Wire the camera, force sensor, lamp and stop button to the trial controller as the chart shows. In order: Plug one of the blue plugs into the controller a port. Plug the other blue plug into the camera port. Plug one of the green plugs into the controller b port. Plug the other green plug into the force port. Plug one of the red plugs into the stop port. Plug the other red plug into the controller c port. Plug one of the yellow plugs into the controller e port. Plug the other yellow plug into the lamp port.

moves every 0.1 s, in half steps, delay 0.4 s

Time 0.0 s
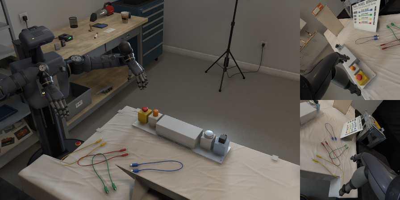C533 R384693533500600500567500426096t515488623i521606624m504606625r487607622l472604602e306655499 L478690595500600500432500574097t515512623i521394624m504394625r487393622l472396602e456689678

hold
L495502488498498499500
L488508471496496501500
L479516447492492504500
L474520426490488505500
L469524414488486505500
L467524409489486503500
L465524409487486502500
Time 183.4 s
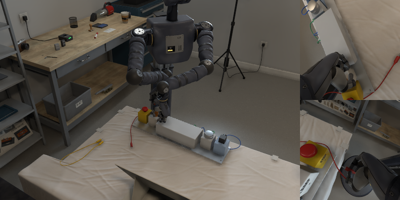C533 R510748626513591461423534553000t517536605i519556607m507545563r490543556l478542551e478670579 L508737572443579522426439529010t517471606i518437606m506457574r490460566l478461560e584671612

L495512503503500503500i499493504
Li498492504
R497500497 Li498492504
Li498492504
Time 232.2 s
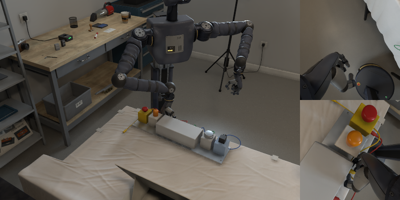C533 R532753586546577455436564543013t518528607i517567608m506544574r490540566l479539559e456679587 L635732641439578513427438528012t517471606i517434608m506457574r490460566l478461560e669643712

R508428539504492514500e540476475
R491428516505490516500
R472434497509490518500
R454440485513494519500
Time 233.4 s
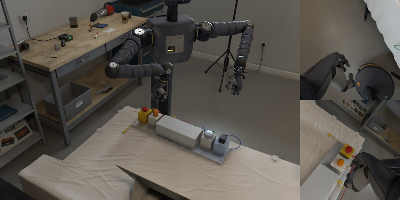C533 R513721592528591470421540547012t518528607i517566608m506544574r490540566l479539559e448662584 L635732641439578513427438528012t517471606i517434608m506457574r490460566l478461560e669644712

R411532471494502513500
R418544473493498516500
R426556476496494518500e481500521
R437568480506494519500
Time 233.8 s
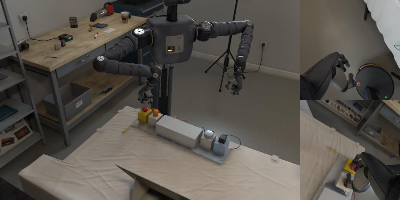C533 R492721585520594472422533554012t518528607i517566608m506544574r490540566l479539559e431657594 L635732641439578513427438528012t517471606i517434608m506457574r490460566l478461560e669643712

R447576483515498520500
R458578486519500519500
R468572489519500519500
R475560492518502516500
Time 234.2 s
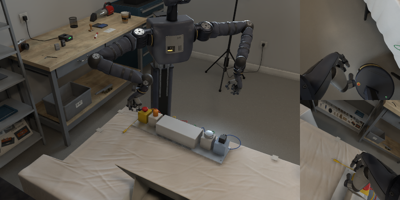C533 R475732580510595470418525551012t518528607i517566608m506544574r490540566l479539559e422656601 L635732641439578513427438528012t517471606i517434608m506457574r490460566l478461560e669643712

R481546494515502513500
R490526497
hold
hold
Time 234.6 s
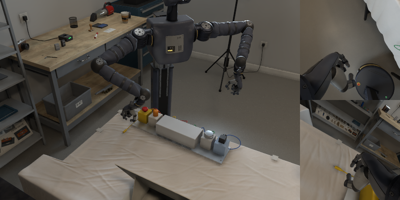C533 R466748577497599483415506553012t518528607i517566608m506544574r490540566l479539559e426662599 L635732641439578513427438528012t517471606i517434608m506457574r490460566l478461560e669643712

hold
R491514489
R482530477502498501500
R483538475
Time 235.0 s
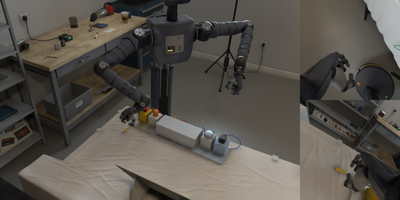C533 R464753577493599488416500554012t518528607i517566608m506544574r490540566l479539559e430665597 L635732641439578513427438528012t517471606i517434608m506457574r490460566l478461560e669643712

R487536481
R493534489
R497528497
R500516500
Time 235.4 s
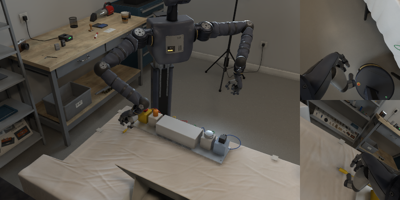C533 R462757574492599489415499553012t518528607i517566608m506544574r490540566l479539559e431666596 L635732641439578513427438528012t517471606i517434608m506457574r490460566l478461560e669643712

R500506500
hold
hold
Rt500504500i501495500
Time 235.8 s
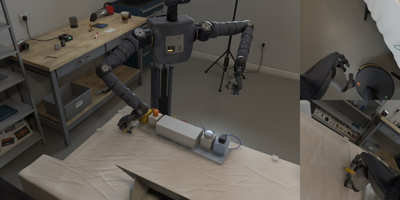C533 R460763572492599489415499553012t518528607i517566608m506544574r490540566l479539559e433669596 L635732641439578513427438528012t517471606i517434608m506457574r490460566l478461560e669643712

hold
Ri501495500
Rt500502500i500495500
Rt500502500i500495500
Ri500495500
Rt500503500i501495500
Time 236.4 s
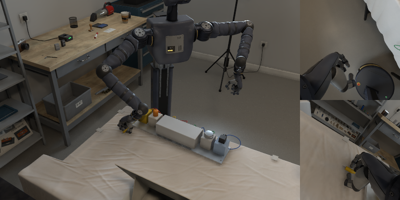C533 R461764572492599489415500553008t518531607i518563608m506544574r490540566l479539559e433670596 L635732641439578513427438528012t517471606i517434608m506457574r490460566l478461560e669643712

Rt500502498i501496498
Rt501510494i502490493m500500498r500501498l500501498
Rt502516490i503484489m500500497r500500497l501500497
Rt502518489i503484488
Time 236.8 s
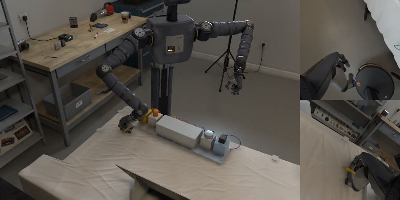C533 R460764572492599489415500553003t518533607i518558608m506544574r490540566l479539559e433670596 L635732641439578513427438528012t517471606i517434608m506457574r490460566l478461560e669643712

Rt503519490i504483490m500500497r500500497l501501497
Rm500500497r500500497l501500498
Ri503483489l500500498
Rm500500497r500500497l500500498
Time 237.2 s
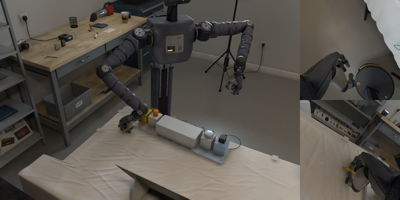C533 R460764572492599489415500553001t517534606i519556607m506544573r490540565l479539558e433670596 L635732641439578513427438528012t517471606i517434608m506457574r490460566l478461560e669643712

R500488500
R500470500i504482488m500500497r500501497l500501498
R496454513
R490448537502502501500m500500497l500501498
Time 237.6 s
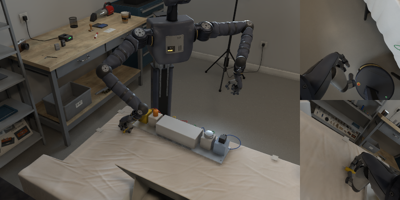C533 R460764572492599489415500553000t518536605i519556607m506544569r490540561l479539555e433670596 L635732641439578513427438528012t517471606i517434608m506457574r490460566l478461560e669643712

R484454562504504501500r499501498
R483464583503506503500
R489472597504506501500m500501499l500501499e465482529
R500476603505504497500e470484526
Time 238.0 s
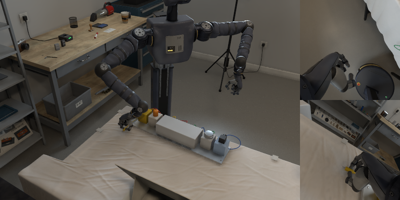C533 R460760572492599489415500553000t518536606i519556607m506544566r491540558l479540553e431667597 L635732641439578513427438528012t517471606i517434608m506457574r490460566l478461560e669643712

R513480601508502494500r500502499
R526484601515504494500
R538486597518506495500
R548488591522508497500
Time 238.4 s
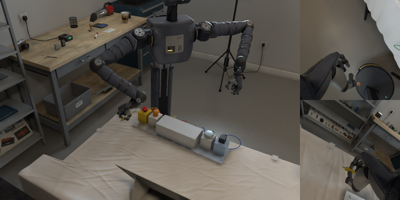C533 R457750590491599491417498556000t518536606i519556608m506544564r490541556l478541551e422662603 L635732641439578513427438528012t517471606i517434608m506457574r490460566l478461560e669644712

R556492586523508499500
R564494582525504500500
R571494578523500499500
R578494572518496497500
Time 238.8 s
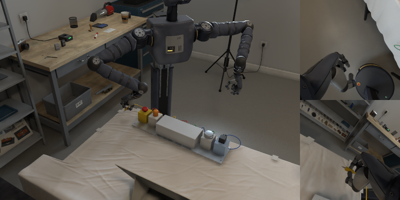C533 R463746611495600499419496558000t518536606i519556608m506545563r490543556l478542551e420663606 L635732641439578513427438528012t517471606i517434608m506457574r490460566l478461560e669644712

R583494563513494494500e578552467
R590496553505492491500e586550467
R598498536496492486500e591546473
R602500516487494481500e592538477
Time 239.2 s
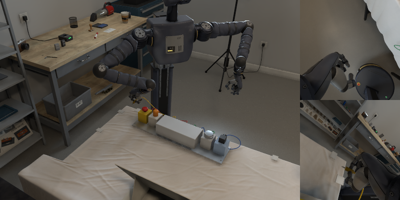C533 R476744630495599516420487559000t518536606i519556607m506545563r490543556l478542551e429672600 L635732641439578513427438528012t517471606i517434608m506457574r490460566l478461560e669644712

R595502499479498481500
R582504487473502481500
R569506476471504480500
R561508467469506479500
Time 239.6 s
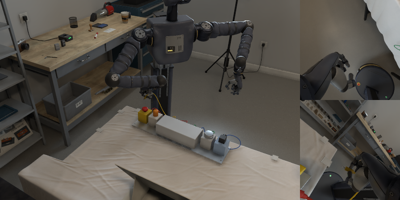C533 R495744641500598519416490554000t518536606i519556608m506545563r490543556l478542551e448683593 L635732641439578513427438528012t517471606i517434608m506457574r490460566l478461560e669643712

R556508464469510479500
R551508460471514480500
R545510458473514481500
R540512456473516479500
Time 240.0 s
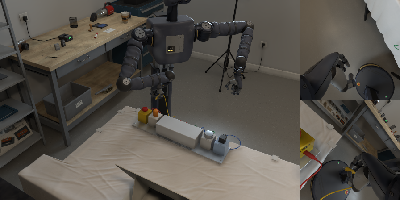C533 R514744638514599501416511554000t518536606i519556608m506545563r490543556l478542551e463688590 L635732641439578513427438528012t517471606i517434608m506457574r490460566l478461560e669644712

R534510461478514482500
R524506472485510487500
R514504482490506491500
R507502492493504496500
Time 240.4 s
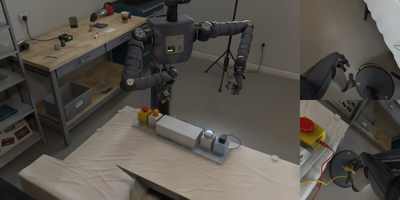C533 R526746628526594478425534556000t518536606i519556608m506545563r490543556l478542551e467688589 L635732641439578513427438528012t517471606i517434608m506457574r490460566l478461560e669644712

R503502497496502499500
hold
hold
hold
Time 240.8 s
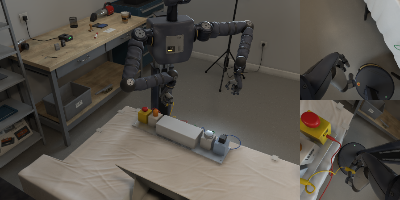C533 R531748621533587465433548557000t518536606i519556608m506545563r490543556l478542551e467688589 L635732641439578513427438528012t517471606i517434608m506457574r490460566l478461560e669644712

R490500486
R481500468501500498500
R471500453
R466502445
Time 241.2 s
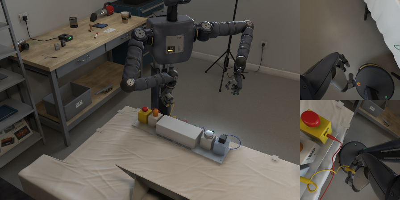C533 R532748621533587463434550557000t518536606i519556608m506545563r490543556l478542551e468688589 L635732641439578513427438528012t517471606i517434608m506457574r490460566l478461560e669644712

R466502449
R473502460
R480504466
R481508468
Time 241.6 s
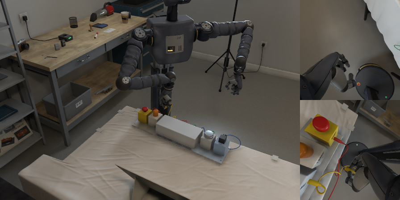C533 R527748614534586463435550557000t518536606i519556608m506545563r490543556l478542551e461685589 L635732641439578513427438528012t517471606i517434608m506457574r490460566l478461560e669644712

R483516475
R488520486
R492520491
R496516494
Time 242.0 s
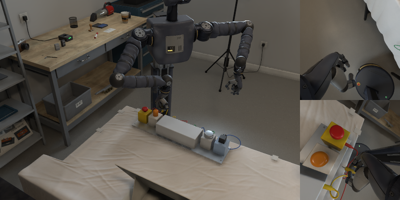C533 R522749605534586463435550557000t518536606i519556608m506545563r490543556l478542551e452680589 L635732641439578513427438528012t517471606i517434608m506457574r490460566l478461560e669644712

R496508494
R494502492
R495500490
R494500492
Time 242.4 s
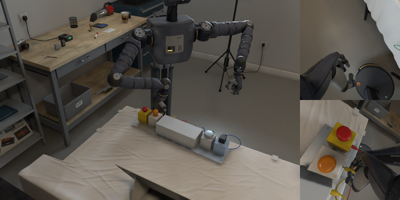C533 R520753602534586463435550557000t518536606i519556608m506545563r490543556l478542551e449679590 L635732641439578513427438528012t517471606i517434608m506457574r490460566l478461560e669644712

R494500492
R493500489
R495500490
hold
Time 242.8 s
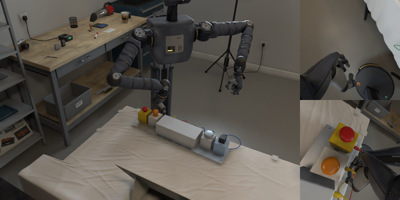C533 R519754600534586463435550557000t518536606i519556608m506545563r490543556l478542551e448679590 L635732641439578513427438528012t517471606i517434608m506457574r490460566l478461560e669644712

hold
hold
R494498487
R488498479503502499500
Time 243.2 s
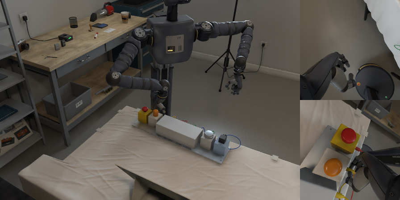C533 R518754599534586463435550557000t517536605i519556608m506545563r490543556l478542551e447678591 L635732641439578513427438528012t517471606i517434608m506457574r490460566l478461560e669644712

R483498469503504499500
R480500464500506500500
R484500465498504499500
R488500473
hold
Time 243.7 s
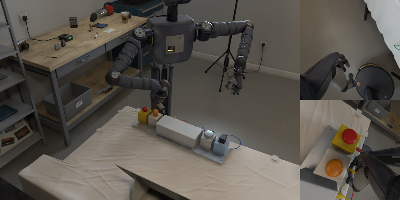C533 R517754599535587464435550558000t516536605i519556608m506545563r490543556l478542551e446678591 L635732642439578513427438528012t517471606i517434608m506457574r490460566l478461560e669644712

hold
R495500488497496503500t506518489i504480486
R500500494494492504500
R503500499495490503500e516496490
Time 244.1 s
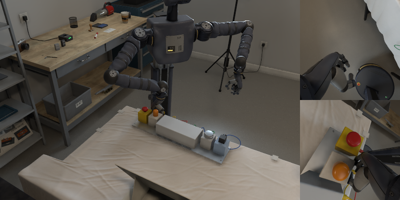C533 R516754596534587464437550559000t514537605i518557608m506545563r490543556l478542551e444676592 L635732642439578513427438528012t517471606i517434608m506457574r490460566l478461560e669644712

R505500504495490503500
R506500502495492503500
hold
hold
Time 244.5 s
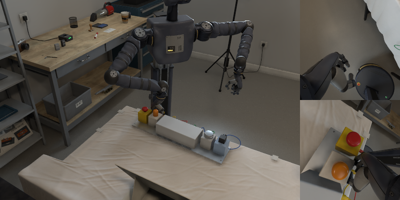C533 R516754596534587463434550557000t514536605i519556608m506545563r490543556l478542551e445677591 L635732641439578513427438528012t517471606i517434608m506457574r490460566l478461560e669644712

Rt503514492i503485491
Rt501505497i501494497
Rt500499500i501500500
Rt500498500i500502500
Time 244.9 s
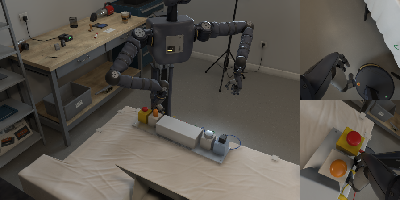C533 R516754597534586462431550552000t516536605i519556608m506545563r490543556l478542551e447677590 L635732641439578513427438528012t517471606i517434608m506457574r490460566l478461560e669644712

Rt500497501i500503500
Rt500496500i500503499
R502500501t500492501i499508499m500499505r500498504l500498504
Rt501496501i498508499m500498507l500499503
Rt501498500i498505499m500498508r500498507l501498506
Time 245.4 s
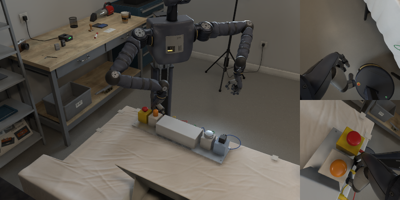C533 R516754597534586463431550552002t516535606i519558609m506545563r490543556l478542551e447677590 L635732641439578513427438528012t517471606i517434608m506457574r490460566l478461560e669644712

Ri499501500m500500506r500500504l501499503
R499496502t501500500i500498500m500501504r500500503l500500502
R493482508r500500502l500500502
R490464518i500499500m500500502r500500502l500499502
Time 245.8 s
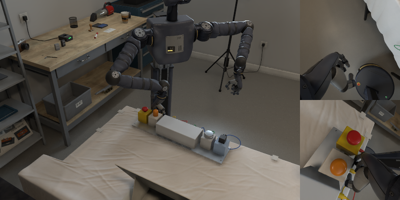C533 R516754597535586463431550552012t516528606i518566608m506544567r490541559l478540553e447677590 L635732641439578513427438528012t517471606i517434608m506457574r490460566l478461560e669644712

R500448534m500500501r500500502l501499503
R519438546r500500502
R543432550
R561428545r500499501
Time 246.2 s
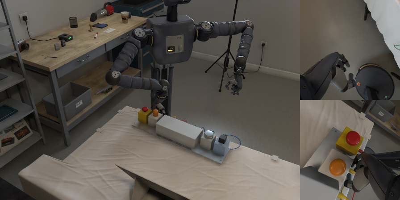C533 R516753597535586463431550552012t517528606i517566608m506543573r490541563l478540556e447676590 L635732641439578513427438528012t517471606i517434608m506457574r490460566l478461560e669644712

R573430534499498502500
R580434524e614480461
R587436518497498501500e624456461
R586440513497496503500e623432464
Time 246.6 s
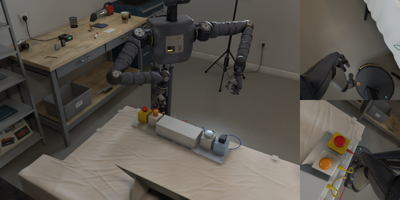C533 R519740606535586463431550551012t517528607i517566608m506543574r490541565l479539559e451675587 L635732641439578513427438528012t517471606i517434608m506457574r490460566l478461560e669644712

R568454510e593446480
R544468506498498499500e555468493
R524480504e530480497
R512488502e518482497
